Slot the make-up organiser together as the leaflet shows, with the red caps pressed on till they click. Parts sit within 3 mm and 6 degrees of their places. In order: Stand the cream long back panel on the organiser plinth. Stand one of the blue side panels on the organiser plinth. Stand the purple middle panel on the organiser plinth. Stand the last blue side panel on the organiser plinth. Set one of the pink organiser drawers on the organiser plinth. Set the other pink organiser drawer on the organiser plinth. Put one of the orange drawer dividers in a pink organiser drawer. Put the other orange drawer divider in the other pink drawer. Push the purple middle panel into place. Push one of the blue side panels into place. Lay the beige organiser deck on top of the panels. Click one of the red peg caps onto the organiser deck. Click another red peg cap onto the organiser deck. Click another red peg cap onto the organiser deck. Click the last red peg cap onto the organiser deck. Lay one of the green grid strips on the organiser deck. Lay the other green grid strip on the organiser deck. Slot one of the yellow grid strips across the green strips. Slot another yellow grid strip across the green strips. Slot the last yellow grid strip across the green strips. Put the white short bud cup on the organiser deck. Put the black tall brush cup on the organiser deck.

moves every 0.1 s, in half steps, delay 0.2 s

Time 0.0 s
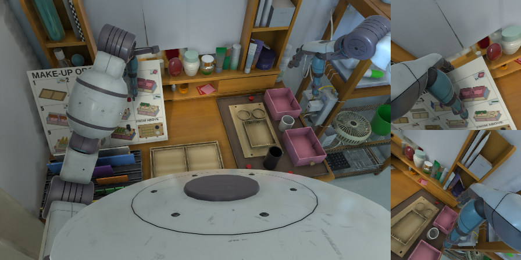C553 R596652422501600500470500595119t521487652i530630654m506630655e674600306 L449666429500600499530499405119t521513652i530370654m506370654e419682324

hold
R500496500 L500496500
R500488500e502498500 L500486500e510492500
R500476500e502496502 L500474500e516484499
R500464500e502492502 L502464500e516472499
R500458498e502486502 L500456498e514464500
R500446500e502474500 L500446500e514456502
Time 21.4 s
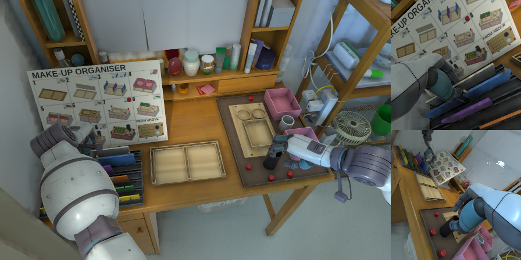C553 R574683362478592534425462555030t521532653i530583655m506583654e713670297 L418701374500600500516500401009t522457653i530428655m506428655e485639258

Lt499501500i500505500m500505500
Lt500496499i500502499m500501499
L500498498t501492497i500504498m500501498
L502482500t501487496i500504497
L511462502t501489497m500502499
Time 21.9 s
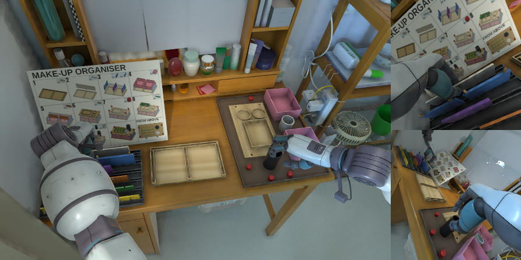C553 R574683362478592534425462555030t521532653i530583655m506583654e713670297 L418701374500600500516500401003t521456653i530433655m506433655e485639257

L542452509i500507498m500504499
L577458514
L598472519
L602482520
L605490522
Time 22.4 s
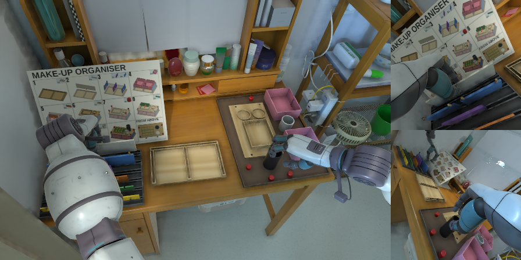C553 R574683362478592534425462555030t521532653i530583655m506583654e713670297 L429691376499600500516500401002t522454653i530432655m506432655e486642251

L605494522500502498500
L605496522
L604498520
L605502522
L605504522
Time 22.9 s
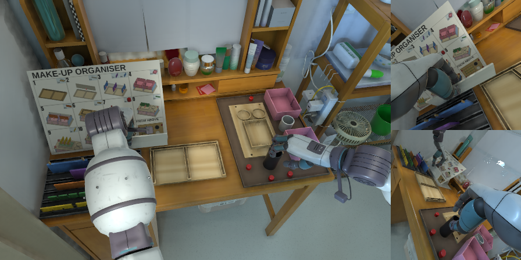C553 R574683362478592534425462555030t521532653i530583655m506583654e713670297 L454689381500600500516500401002t522454653i530433655m506432655e492649249

L604506520500502500500
L602506520
L596508519
L584510517
L561510512
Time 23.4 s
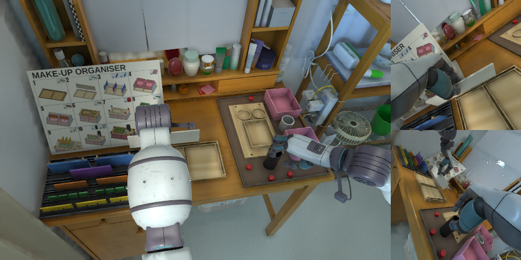C553 R574683362478592534425462555030t521532653i530583655m506583654e713670297 L484690387499600500515500401002t522454653i530433655m506432655e503657251

L540510508
L519508503
L504502501
hold
hold
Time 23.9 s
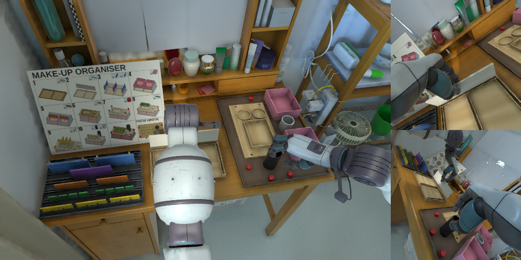C553 R574683362478592534425462555030t521532653i530583655m506583654e713670297 L496693389499600500515500401002t522454653i530433655m506432655e507660252

L500500500
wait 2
L500506498502500500500
L500512498504500501500
L499514496507500503500
L499512496507500503500
hold
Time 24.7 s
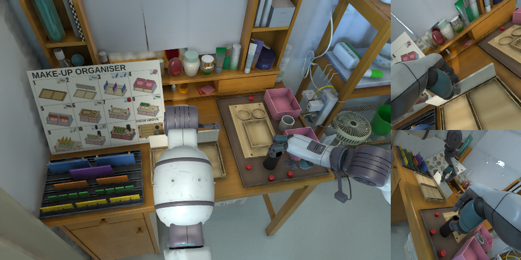C553 R574683362478592534425462555030t521532653i530583655m506583654e713670297 L496694389499600502515502401002t522454653i530433655m506432655e508661251

L500504500
L500504500
L502510500
L502508500
L504506501
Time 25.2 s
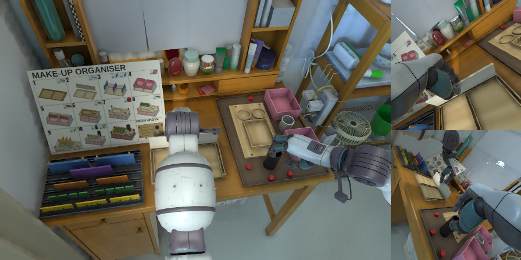C553 R574683362478592534425462555030t521532653i530583655m506583654e713670297 L496696389498600504515505401002t522454653i530433655m506432655e508662249

L502506502
L502508500
L500508498500500498500
L498508498
L498506500502500498500
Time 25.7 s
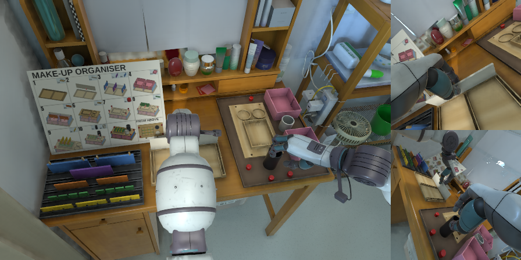C553 R574683362478592534425462555030t521532653i530583655m506583654e713670297 L497698389498600504515505401002t522454653i530433655m506432655e509662249

hold
hold
Lt502493498i499505498m500503499
L500500500t501498499i500502499m500501499
L500498498t500501500i500499500m500499500
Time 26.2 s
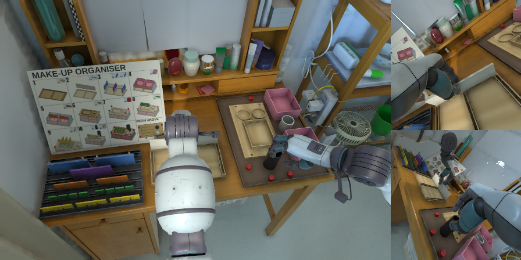C553 R574683362478592534425462555030t521532653i530583655m506583654e713670297 L496699389499600505515505401002t522454653i530433655m506432655e509662248

hold
L500498498i500499500m500499500
L500494498
L500476498t500502500i500498500m500498500
L493458497498500502500t500506500i500493500m500494500
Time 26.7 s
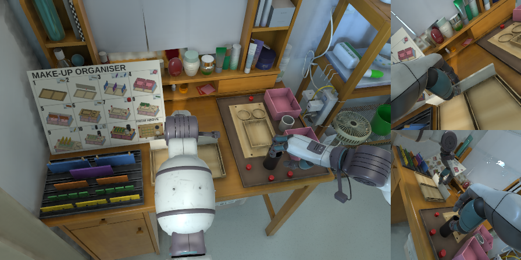C553 R574683362478592534425462555030t521532653i530583655m506583654e713670297 L496699388499600505515505401005t522456653i530431655m505431655e509662248

L464458488497500507500t500508500i500492500m500492500
L429470475496500513500t500505500m500494500
L405480467495500517500t500501500
L397486466493498519500
L395492466493498521500
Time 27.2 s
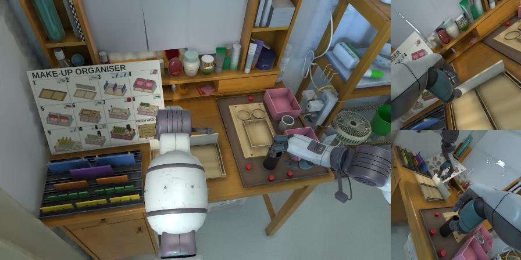C553 R574683363478592534425462555030t521532653i530583655m506583654e713670297 L486690385493600503515504401019t522463653i530423655m505423655e504659247

L395494466495498521500
L395500464495498519500
L397504464495498519500
L403512467495498519500
L414518471495500517500
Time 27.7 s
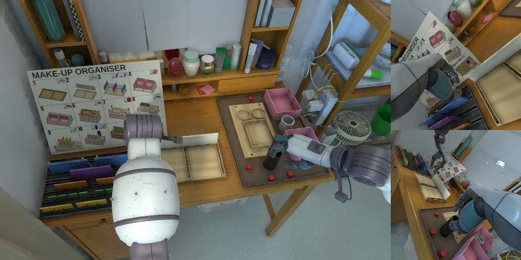C553 R574683362478592534425462555030t521532653i530583655m506583654e713670297 L457689375475597498516502401019t522462653i530422655m505423655e493652241

L442524479496500515500
L468522489498500511500
L487516494
hold
hold
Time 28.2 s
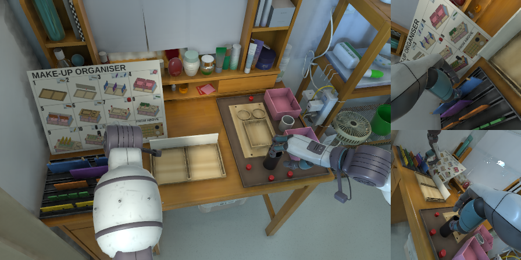C553 R574683362478592534425462555030t521532653i530583655m506583654e713670297 L440694369463593494516500401019t522462653i530422655m505423655e488648237

L502502500
hold
hold
L500516498
L501530496500498500500
L501536496
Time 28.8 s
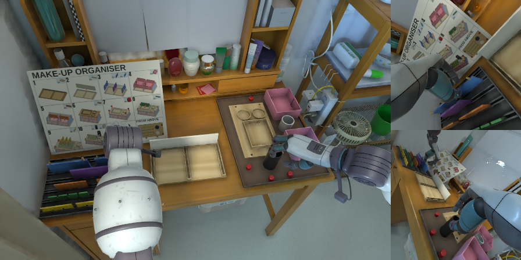C553 R574683362478592534425462555030t521532653i530583655m506583654e713670297 L440694369463593494516500401019t522462653i530422655m505423655e489648237

L500528500t500498500i500503500m500502500
L500518502t500495500i500506500m500505500
L502510500t500495500m500505500
Lt500495500i500506500m500506500
Lt500496500i500506500m500506500
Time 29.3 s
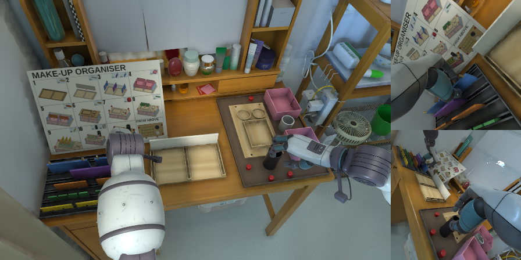C553 R574683362478592534425462555030t521532653i530583655m506583654e713670297 L440701369463593494517500401015t522460653i530425655m505424655e491650237

Lt500496500i500506500m500506500
Lt499496500i500506500m500506500
Lt500496499i499503499m500501499
Lt500492497i499505497m501501498
L500498500t501488496i499506497m501501498
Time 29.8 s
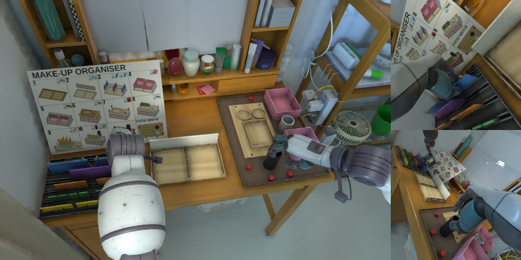C553 R574683362478592534425462555030t521532653i530583655m506583654e713670297 L440701369463593494517500401003t522456654i530433656m505433656e491650236

L506482501500502500500i500507497m501503498
L516464501500506500500i500508497m500504498
L538458500500518500500
L561462500500530500500
L571468501500536500500
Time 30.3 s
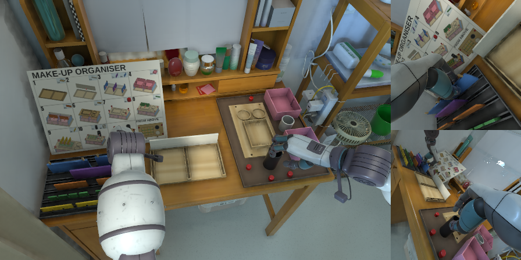C553 R574683363478592534425462555030t521532653i530583655m506583654e713670297 L443696369463593495513500401002t522454653i530433655m506432654e489649234

L573470502500538500500
L573472502500538498500
L575472502500538498500
L575472502498538498500
L578472504498538498500
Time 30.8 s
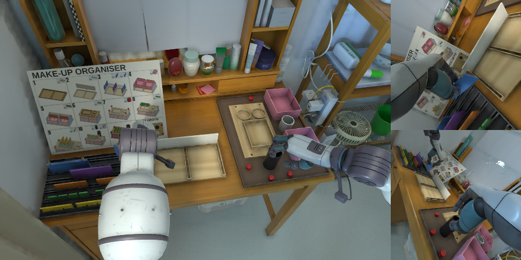C553 R574683362478592534425462555030t521532653i530583655m506583654e713670297 L462688370463592508480500402001t522454653i530433655m506432654e484644228

L576474504500538498500
L575476502500538498500
L575476502500538498500e491490508
L575476502500538498500e494492513
L576478504500538498500
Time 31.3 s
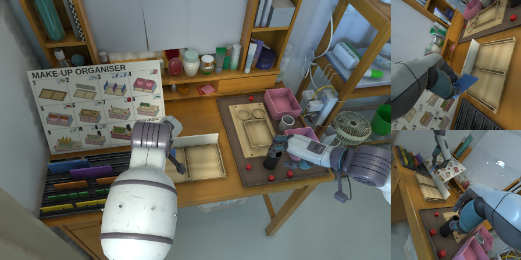C553 R574683362478592534425462555030t521532653i530583655m506583654e713670297 L480682371466592518451500413001t522454653i530433655m506432654e480640228

L576476504500538498500
L578482504498538498500
L578484504498538498500
L578488506500538498500
L576494506500538500500
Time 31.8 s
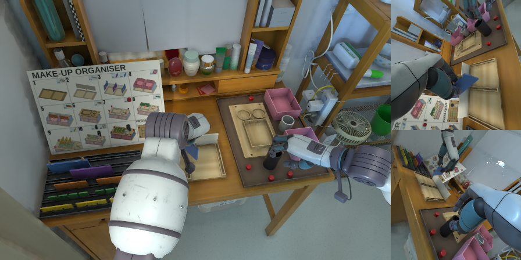C553 R574683362479592534425462555030t521532653i530583655m506583654e713670297 L503675372476593529422500437001t522454653i530433655m506432654e479638233

L576506504500538500500
L574518504498538498500
L561538504498538498500
L547556504500536500500
L529572501500528500500
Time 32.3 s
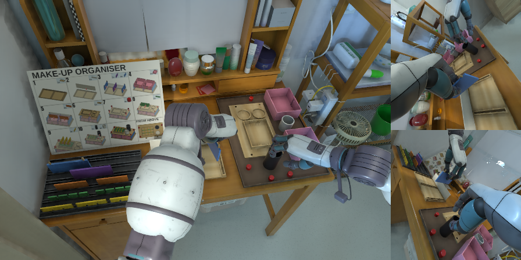C553 R574683362479592534425462555030t521532653i530583655m506583654e713670297 L523677373487593535405500467001t522454653i530433655m506432654e482640242

L516574501500518498500
L508562499
L502542500500502500500
L500520500
hold
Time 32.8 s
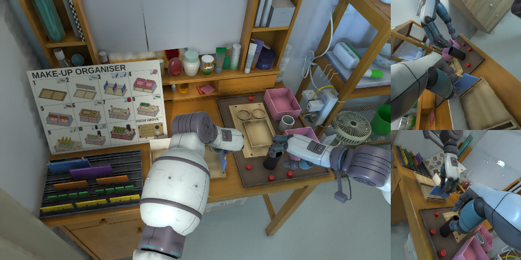C553 R574683362478592534425462555030t521532653i530583655m506583654e713670297 L529694373495593537401500485001t522454653i530433655m506432654e487645244

Lt502489497m500504499
hold
L500502500
hold
hold
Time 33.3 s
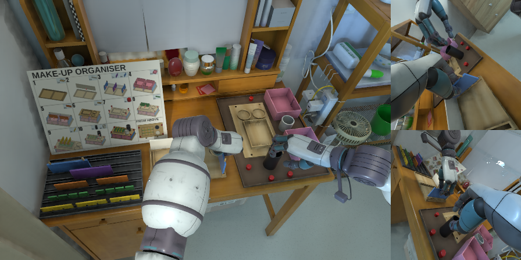C553 R574683362478592534425462555030t521532653i530583655m506583654e713670297 L529695373495593537401500485001t522454653i530433655m506432655e487645244

hold
L502500500504500499500
L502502500506500499500
L502504500508500497500
L502502502508500497500
L502502502
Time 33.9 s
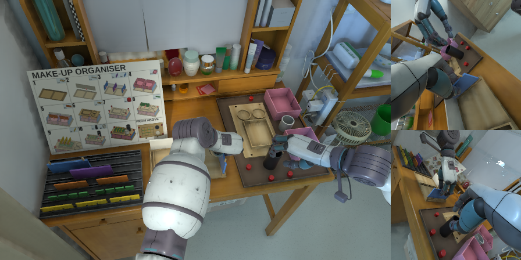C553 R574683362478592534425462555030t521532653i530583655m506583654e713670297 L530696374495592540401501485001t522454653i530433655m506432655e487646242

hold
L500504500
L500508500
L502510498
L501506496
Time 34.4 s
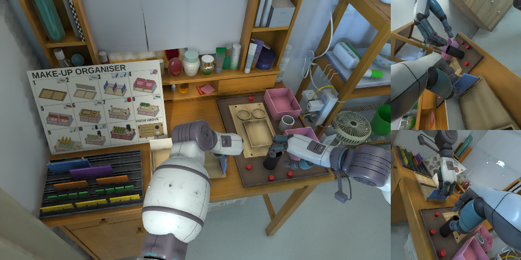C553 R574683363478592534425462555030t521532653i530583655m506583654e713670297 L530696374496591542401503485001t522454653i530433655m506432655e488646242

L500506498498500500500
L498506502496500501500
L501510504496500499500
L501508504496500499500
L500504502
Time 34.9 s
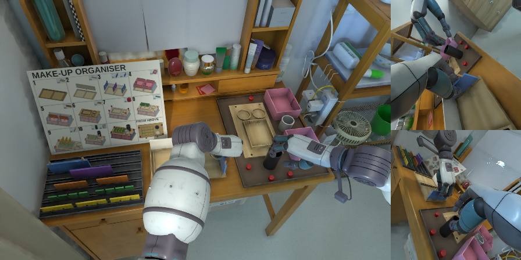C553 R574683362478592534425462555030t521532653i530583655m506583654e713670297 L530699374496591541401502485001t522454653i530433655m506432655e488647243

hold
hold
Lt501494498i500504499m500502499
L498502500t501500500i500501500m500501500
L498500500t500501500i500499500m500499500
L498500500
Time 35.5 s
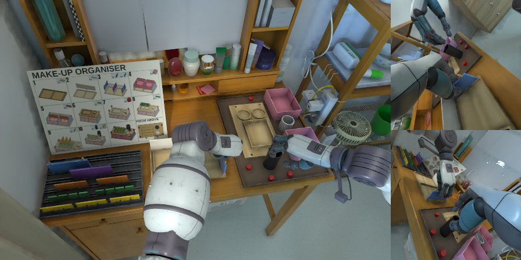C553 R574683362478592534425462555030t521532653i530583655m506583654e713670297 L530699374497592539401503485002t522455653i530432655m505432655e488647243

L498498500t500501500i500499500m500498500
L496494501i500499500m500498500
L498476500t500505500i500494500m500495500
L496458499t500501500i500497500m500498500
L481446497t500503500i500495500m500496500
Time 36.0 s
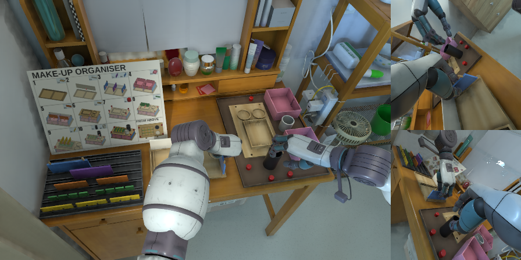C553 R574683362478592534425462555030t521532653i530583655m506583654e713670297 L530699374497592539401503485006t522457654i530431655m505429655e488647243

L460446492498496500500t500503500i500495500m500495500
L440460490498482500500t500503500
L423478488500468500500
L419490487500464498500
L419492487500462500500
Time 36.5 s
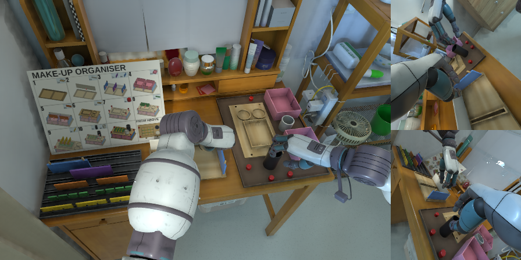C553 R574683363478592534425462555030t521532653i530583655m506583654e713670297 L520686372493592538403502476018t521461654i530423655m505423655e483641241

L421496486500462500500
L419500487500462502500
L419502487500462502500
L419502489500462500500
L419502489500462500500
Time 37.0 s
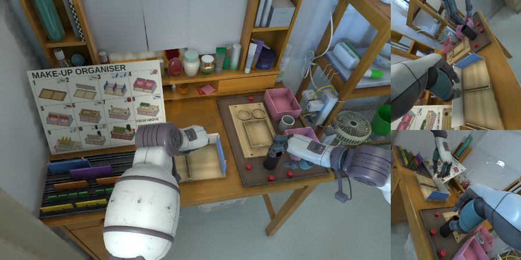C553 R574683362478592534425462555030t521532653i530583655m506583654e713670297 L495685368479592532419502442019t521462654i530422655m505422655e478637227

L419504489500462502500
L421504488500462502500
L421506488500462502500e505506481
L419504489500462502500e508510487
L419508489500462502500
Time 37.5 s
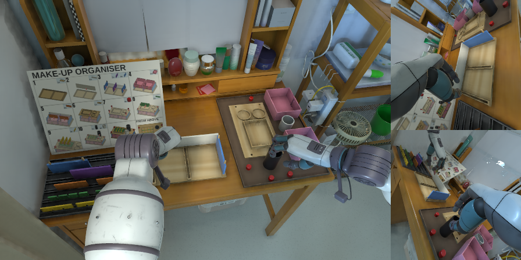C553 R574683362478592534425462555030t521532653i530583655m506583654e713670297 L475686365470593523441501419019t521462654i530422655m505422655e477636222

L419508489500462502500
L419508491500462500500
L419510491498460500500
L419510491498460502500
L419512491500462502500
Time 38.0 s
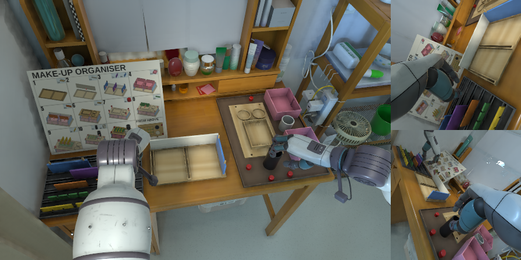C553 R574683362478592534425462555030t521532653i530583655m506583654e713670297 L453688362465593511473501404019t521462654i530422655m505422655e479638220

L419512489500462502500
L425514490498464502500
L434512492498468502500
L448512494500476502500
L465512496500486502500
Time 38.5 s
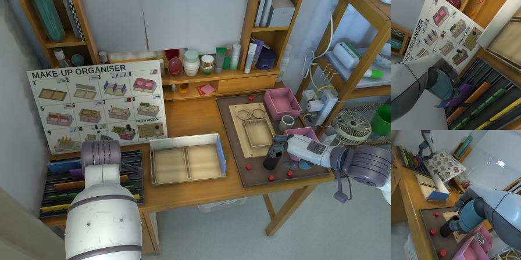C553 R574683362478592534425462555030t521532653i530583655m506583654e713670297 L432691358463593498507500400019t521462654i530422655m505422655e481642224

L484508499498494502500
hold
L500500500
hold
hold
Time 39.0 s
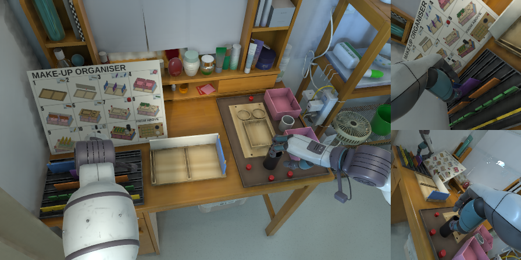C553 R574683362478592534425462555030t521532653i530583655m506583654e713670297 L426693358463593494516500401019t521462654i530422655m505422655e482643227

hold
L498516500
L498532500
L500538500
L500530500t500496500i500503500m500503500
L500520500t500493500i500506500m500506500
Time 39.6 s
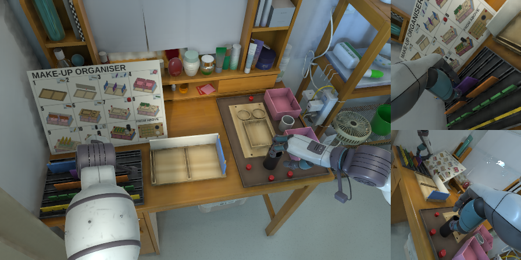C553 R574683362478592534425462555030t521532653i530583655m506583654e713670297 L425698357463593494516500401019t521462654i530422655m505422655e484644228

Li500507500
L500502500t500494499i500507499m500506499
Lt500495499i500507499m500506499
Lt500495500i500506500m500506500
Lt500500499i499501500m501500500
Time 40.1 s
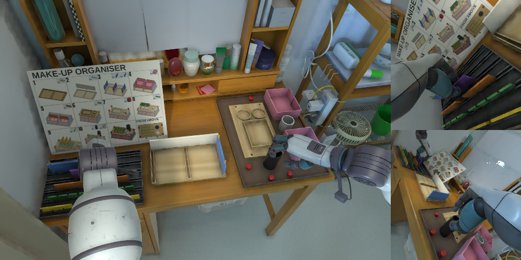C553 R574683362478592534425462555030t521532653i530583655m506583654e713670297 L425701357463593494516500401004t522454653i530431655m505430655e484645228

Lt500496498i499502498m501500499
Lt501491496i499504497m501501498
Lt501489496i500506497m500503498
Lt501490497
L502488500t501491498
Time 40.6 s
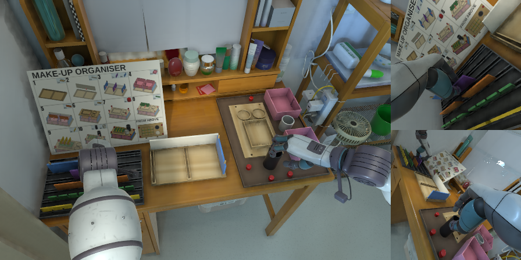C553 R574683362478592534425462555030t521532653i530583655m506583654e713670297 L425701357463593494516500401002t521454652i529431654m506431654e484645228

L504470499
L518456501500508500500
L541456503500522498500
L555462503500532500500
L559468505500536500500
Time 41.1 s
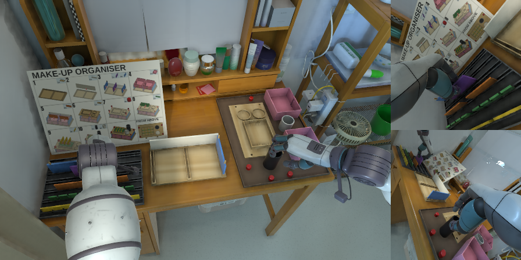C553 R574683363478592534425462555030t521532653i530583655m506583654e713670297 L430693358462593497509500400002t521453653i530431654m506431654e482642225

L561474504500538498500
L562478506500538498500
L562478506500538498500
L566480506500538498500
L563478504500538498500
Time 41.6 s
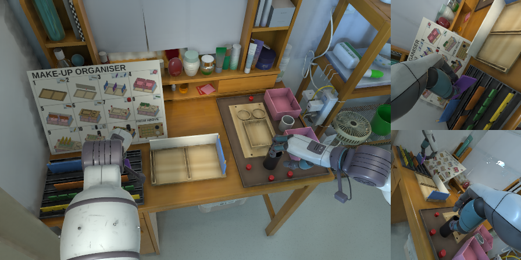C553 R574683362478592534425462555030t521532653i530583655m506583654e713670297 L444687360463592508479500402002t521453653i530431654m506431654e478637220

L564480506500538498500
L562480506500538498500
L564482508500538498500
L564484506500538498500
L564484506500538498500
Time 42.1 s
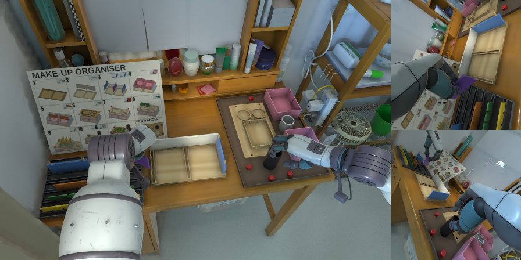C553 R574683362478592534425462555030t521532653i530583655m506583654e713670297 L461681361468592520447500415002t521453653i530431654m506431654e474632219

L564484508498538500500e501502520
L566488508498538500500
L566490508500538498500
L564494508500538498500
L564500508498538498500
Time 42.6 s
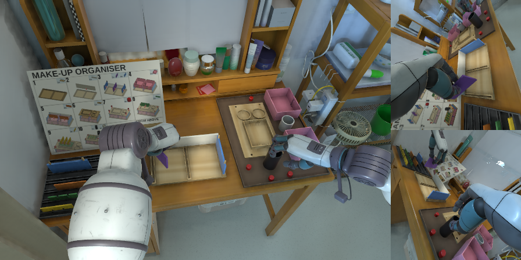C553 R574683362478592534425462555030t521532653i530583655m506583654e713670297 L479677363476592530421499438002t521453653i530431654m506431654e473631222

L564508508498538498500
L560522508500540498500
L550538506500538500500
L535550504498532500500
L521562503498524500500
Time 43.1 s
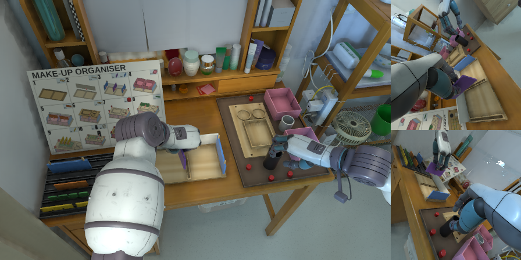C553 R574683362479592534425462555030t521532653i530583655m506583654e713670297 L496680365488592536405500470002t521453653i530431654m506431654e475634230

L512560502500516500500
L504548501
L502528500
L502514500
L500504500
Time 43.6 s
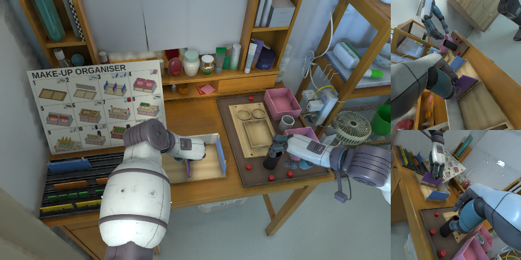C553 R574683363478592534425462555030t521532653i530583655m506583654e713670297 L500694366494593538401500485002t521453653i530431654m506431654e480639235

hold
hold
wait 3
L500502502502500498500
L501506504506500497500
L501508506508502499500
